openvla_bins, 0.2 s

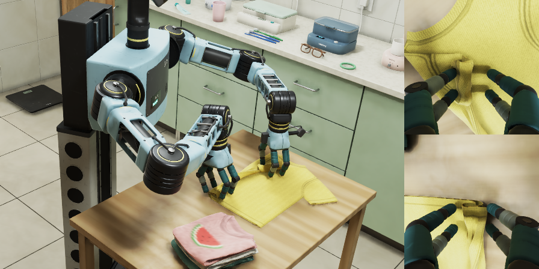R 46 155 1653, 4 92 39, -75 -23 63, 45, tips 19 -30 131, 19 30 131, -19 30 131, -19 -30 131. L 215 98 1773, -7 87 49, 31 49 -82, 44, tips 19 30 131, 19 -30 131, -19 -30 131, -19 30 131. Base. Camera 1766, 7 -87 -49

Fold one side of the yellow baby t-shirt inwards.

131 127 125 128 128 128 102 128 128 128 128 128 128 128 128 128 128 128 128 128 129 127 128 128 128 102 128 128 128 128 128 128 128 128 128 128 128 128 128 128 128
